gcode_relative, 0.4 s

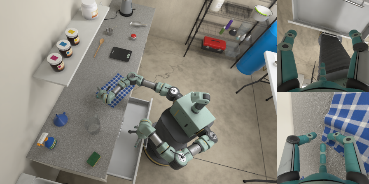R 527 -632 951, 0 -74 -67, 0 67 -74, 33, tips 0 -28 145, 19 11 144, -20 11 144. L 448 -66 1080, 0 0 -100, 0 -100 0, 142, tips 0 82 147, 71 -41 147, -71 -41 147. Camera 765 154 2348, -34 -38 -86, -84 53 10

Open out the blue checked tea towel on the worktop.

T1 G91 G1 X-0.9 Y-0.7 Z-0.1 A0.0 B0.0 C0.0 S47.8
